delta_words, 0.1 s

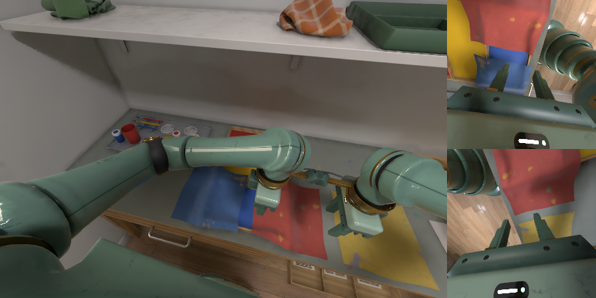R 276 433 141, 0 100 0, 30 0 96, 50. L 104 433 193, 0 100 0, -29 0 -96, 50. Base. Head 17 49. Camera 615, 0 75 66, 100 0 0

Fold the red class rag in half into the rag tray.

R right 0 L right 0 B523488509 E499500
